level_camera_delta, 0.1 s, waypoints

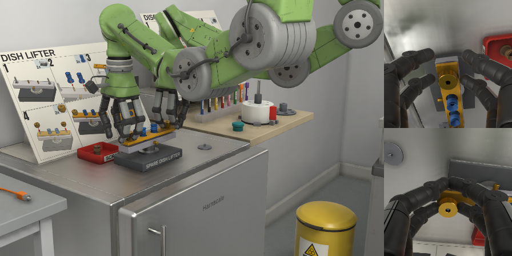R -48 333 1256, 0 100 0, -49 0 -87, 0, tips 18 -4 146, 18 7 146, -18 18 146, -18 -18 146. L -164 330 1138, 0 100 0, -68 0 73, 32, tips 18 24 146, 18 -24 146, -18 -24 146, -18 24 147. Base. Camera 422, 0 27 96, 100 -1 0

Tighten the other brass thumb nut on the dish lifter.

R500499499500500500501t500509496i500487493m500487495r500514495 L511500496500421500499t500500500i500500500m500500500r500501500 B500499500
